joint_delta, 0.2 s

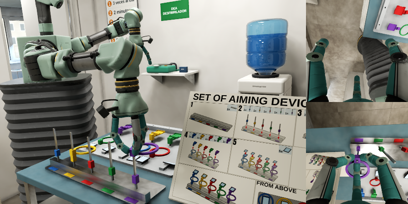R joints 75 73 -66 51 -139 112 11, 426 -713 144, 2 -7 -100, -33 94 -7, 14, tips 0 -15 146, 14 8 146, -12 7 145. L joints 110 23 -89 102 -109 116 -49, 448 64 307, 0 0 -100, 0 -100 0, 142, tips 0 82 147, 71 -41 147, -71 -41 147. Torso joints 426. Base. Camera 455 -1375 407, 4 98 -21, 100 -6 -6

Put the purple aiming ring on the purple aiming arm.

R441493516503530442539486t500507497i491493495m508495496 B500500500
